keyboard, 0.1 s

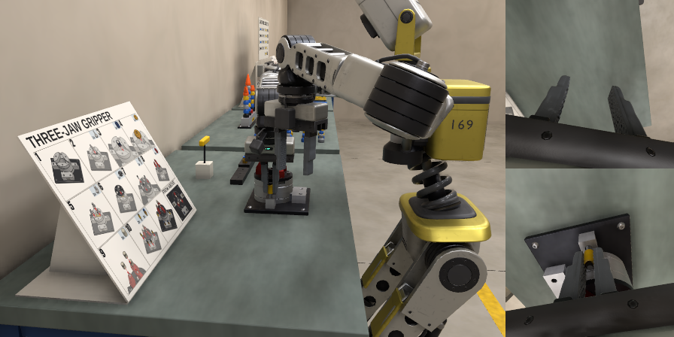R 41 338 1081, 2 99 14, -99 0 14, 11. L 78 228 867, 0 100 0, 79 0 -62, 50. Base. Camera 1257, 0 26 97, 100 0 0

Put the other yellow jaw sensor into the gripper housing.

R> f1 x11
